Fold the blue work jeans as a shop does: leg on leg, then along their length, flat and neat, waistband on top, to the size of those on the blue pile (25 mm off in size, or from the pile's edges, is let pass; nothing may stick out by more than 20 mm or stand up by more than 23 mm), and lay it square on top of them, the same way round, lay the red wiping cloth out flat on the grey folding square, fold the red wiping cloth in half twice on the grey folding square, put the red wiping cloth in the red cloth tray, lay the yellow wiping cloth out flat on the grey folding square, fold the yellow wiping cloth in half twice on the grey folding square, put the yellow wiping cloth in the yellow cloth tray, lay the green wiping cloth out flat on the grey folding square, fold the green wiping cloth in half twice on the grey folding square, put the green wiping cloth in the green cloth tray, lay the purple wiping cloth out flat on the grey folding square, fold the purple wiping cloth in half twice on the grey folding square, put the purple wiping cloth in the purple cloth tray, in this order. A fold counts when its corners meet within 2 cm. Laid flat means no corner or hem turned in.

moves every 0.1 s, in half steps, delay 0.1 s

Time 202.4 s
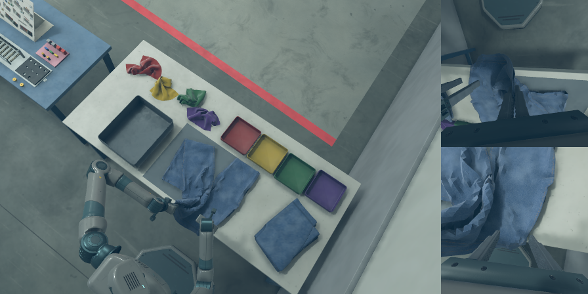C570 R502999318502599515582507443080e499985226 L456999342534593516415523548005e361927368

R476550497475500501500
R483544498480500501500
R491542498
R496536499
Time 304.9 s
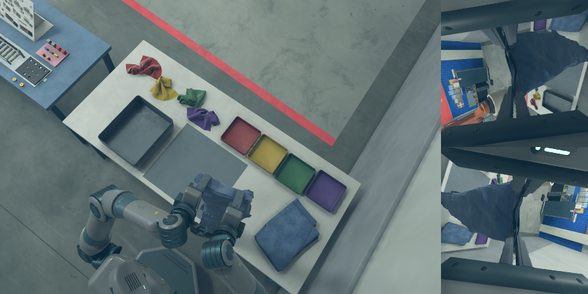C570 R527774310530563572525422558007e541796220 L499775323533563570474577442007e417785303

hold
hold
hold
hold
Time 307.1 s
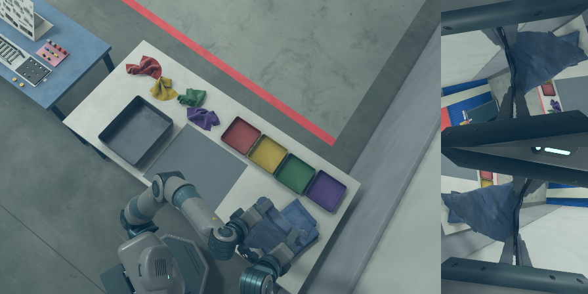C570 R572774276558563552548422541007e546796189 L553775300560563548452577459007e470785318

B532502429
B528502435
R489494501501500499500 B525502444
B521502454
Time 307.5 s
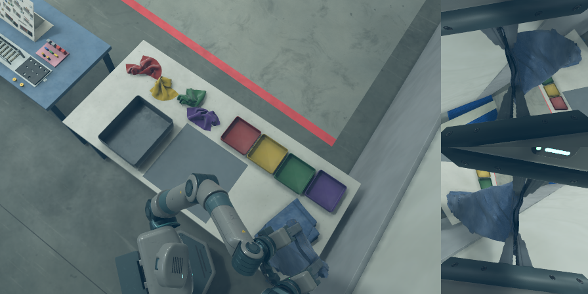C570 R588774254567563538555422530007e543796174 L574775282569564535444577470007e496785316

B516501465
B510501477
B504501489
R490496505
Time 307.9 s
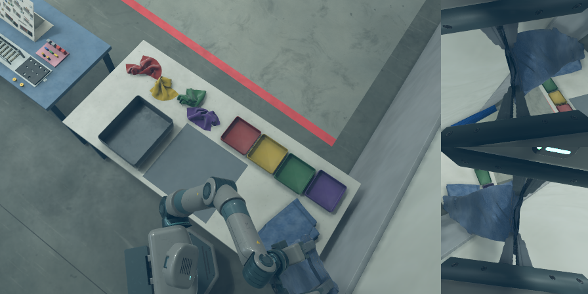C570 R594774241571563531558422524007e541796167 L583775270572564527441577476007e509785314

hold
L492496503
hold
hold
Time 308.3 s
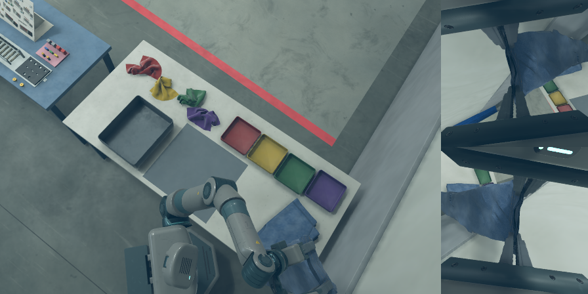C570 R593774241572563531558422524007e540796167 L582775270573563527441577476007e509785313

hold
hold
hold
hold
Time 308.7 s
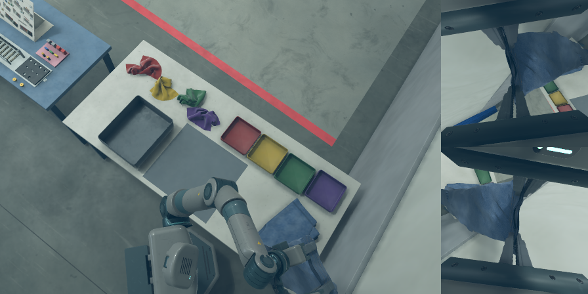C570 R594775241571563531558422524007e541797167 L583775270572563527441577476007e510785313

hold
hold
hold
hold
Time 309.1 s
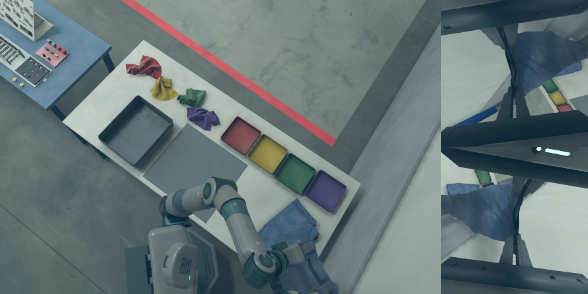C570 R593774241572563531558422524007e540796167 L582775270572563527441577476007e510785313

hold
L494498503
R492496503
hold
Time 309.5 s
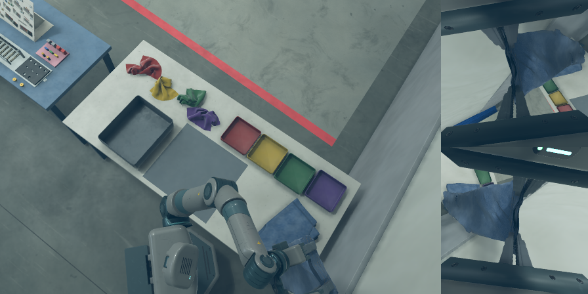C570 R594774241571563531558422524007e541797167 L583775270572563527441577476007e510785313

hold
hold
hold
hold
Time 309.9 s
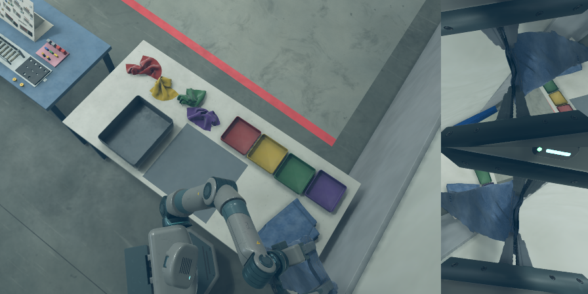C570 R593774241571563531558422524007e540796167 L582775270573563527441577476007e510785313

hold
hold
hold
hold
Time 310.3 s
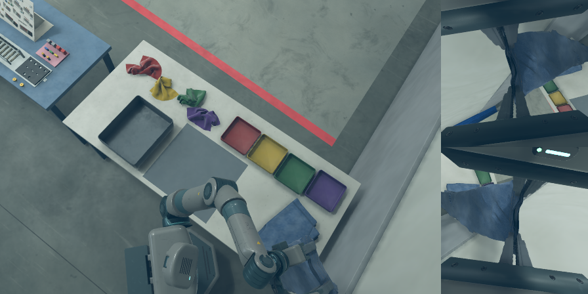C570 R593774241571563531558422524007e540796167 L583775270572564527441577476007e510785313

hold
hold
hold
hold
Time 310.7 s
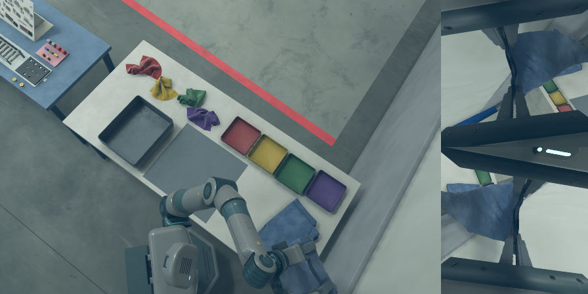C570 R593774241571563531558422524007e540796167 L583775270572563527441577476007e510785313

hold
hold
hold
hold
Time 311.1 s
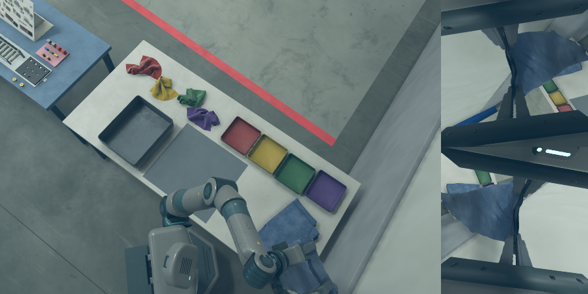C570 R593774241571563531558422524007e540796167 L583775270572563527441577476007e510785313

hold
hold
hold
hold
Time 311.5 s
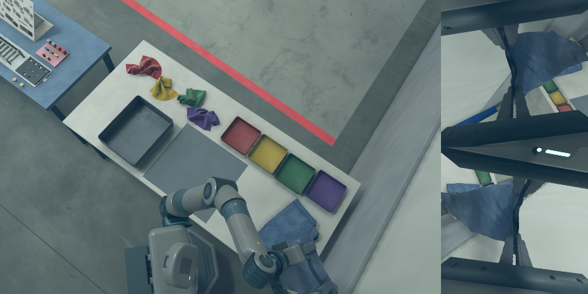C570 R593774241571563531558422524007e540796167 L583775270572563527441577476007e510785313

hold
hold
hold
hold
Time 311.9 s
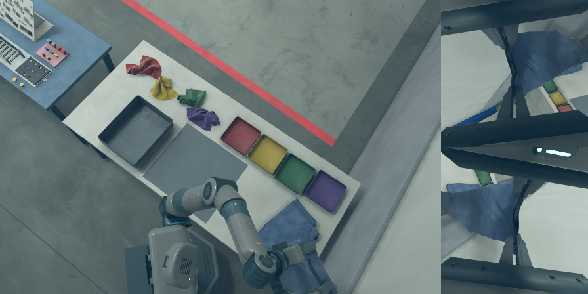C570 R593774241571563531558422524007e540796167 L583775270572563527441577476007e510785313

hold
hold
hold
hold
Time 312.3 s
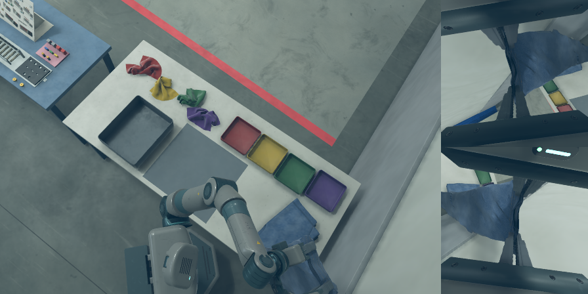C570 R593774241571563531558422524007e540796167 L583775270572563527441577476007e510785313

hold
hold
hold
hold
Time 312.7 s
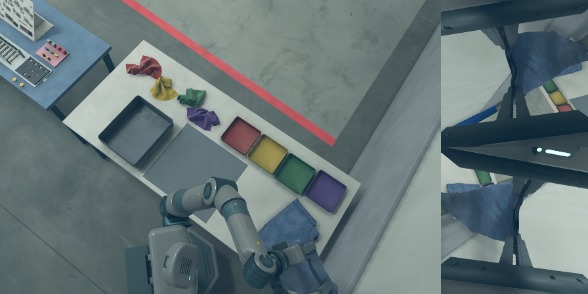C570 R593774241571563531558422524007e540796167 L583775270572563527441577476007e510785313

hold
hold
hold
hold
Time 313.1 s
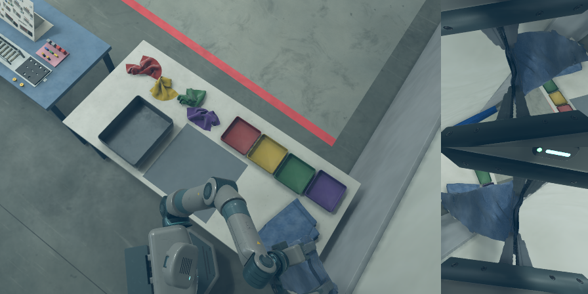C570 R593774241571563531558422524007e540796167 L583775270572563527441577476007e510785313

hold
hold
hold
hold
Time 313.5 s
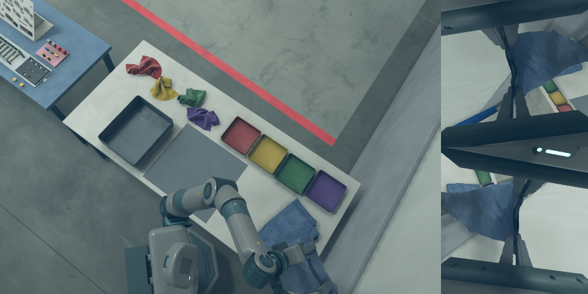C570 R593774241571563531558422524007e540796167 L583775270572563527441577476007e510785313

hold
hold
hold
hold
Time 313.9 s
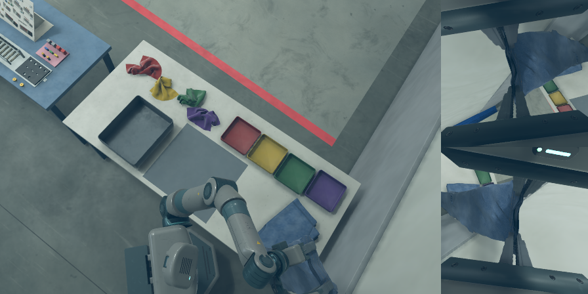C570 R593774241571563531558422524007e540796167 L583775270572563527441577476007e510785313

hold
hold
hold
hold
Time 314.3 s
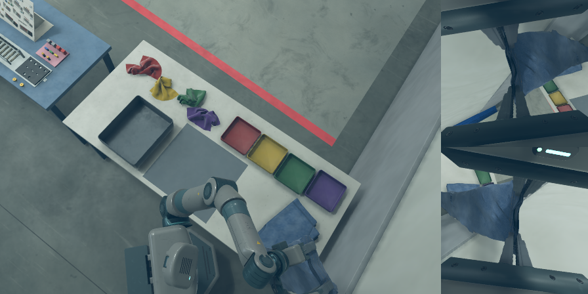C570 R593774241571563531558422524007e540796167 L583775270572563527441577476007e510785313

hold
hold
hold
hold
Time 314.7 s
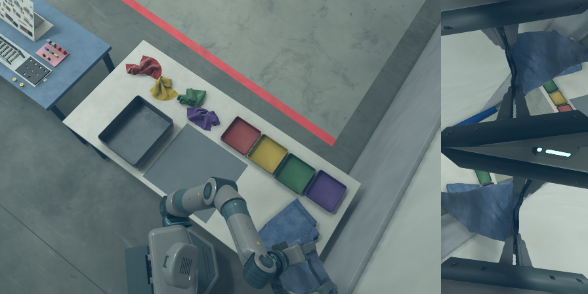C570 R593774241571563531558422524007e540796167 L583775270572563527441577476007e510785313

hold
hold
hold
hold
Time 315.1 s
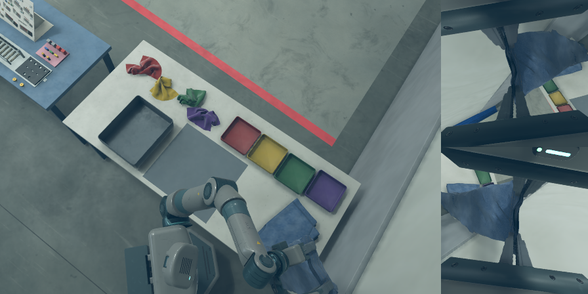C570 R593774241571563531558422524007e540796167 L583775270572563527441577476007e510785313

hold
hold
hold
hold
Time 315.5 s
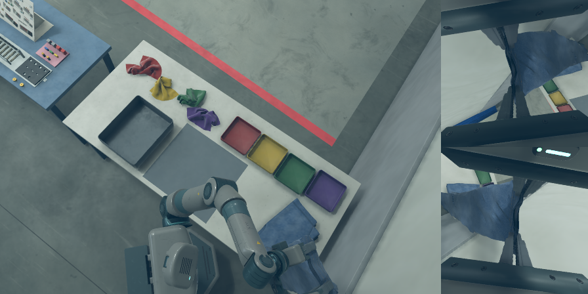C570 R593774241571563531558422524007e540796167 L583775270572563527441577476007e510785313

hold
hold
hold
hold
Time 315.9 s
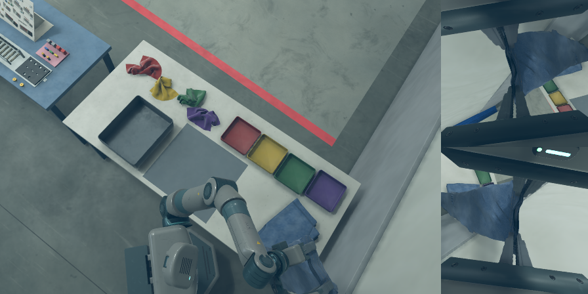C570 R593774241571563531558422524007e540796167 L583775270572563527441577476007e510785313

hold
hold
hold
hold
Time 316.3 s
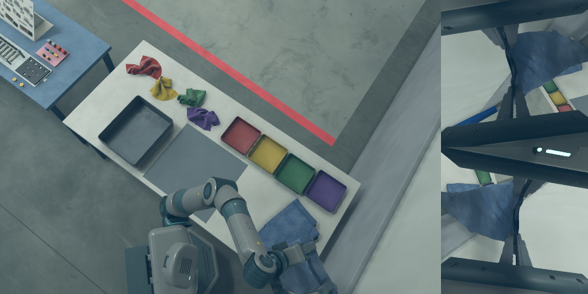C570 R593774241571563531558422524007e540796167 L583775270572563527441577476007e510785313

hold
hold
hold
hold
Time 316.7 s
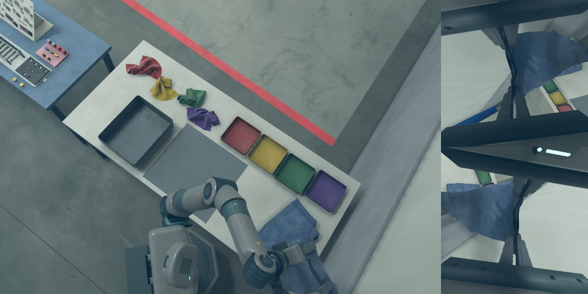C570 R593774241571563531558422524007e540796167 L583775270572563527441577476007e510785313

hold
hold
hold
hold
